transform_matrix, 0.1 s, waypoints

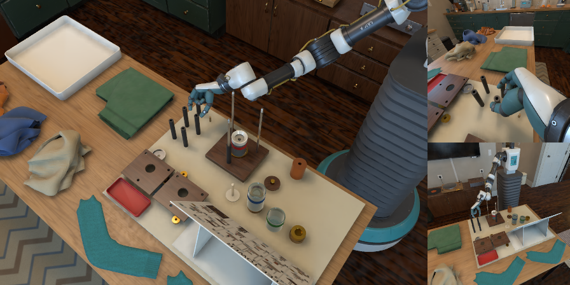R 567 -639 146, 64 1 -77, 1 -100 0, 23, tips 15 20 124, 15 73 125, 6 43 74, -10 40 66, -21 39 60. Base. Camera 1173 -17 1199, -42 -38 -83, -63 77 -3
matrix: 0.770 0.009 0.638 0.567 0.007 -1.000 0.005 -0.639 0.638 0.000 -0.770 0.146; gripper: 0.023; thumb: 0.015 0.020 0.124; index: 0.015 0.073 0.125; middle: 0.006 0.043 0.074; ring: -0.010 0.040 0.066; little: -0.021 0.039 0.060
base: 0.000 0.000 0.000

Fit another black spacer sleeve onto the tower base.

matrix: 0.769 0.009 0.639 0.568 0.007 -1.000 0.005 -0.639 0.639 0.000 -0.770 0.116; middle: 0.006 0.043 0.075; ring: -0.010 0.040 0.065; little: -0.022 0.039 0.060
base: 0.000 0.001 0.000
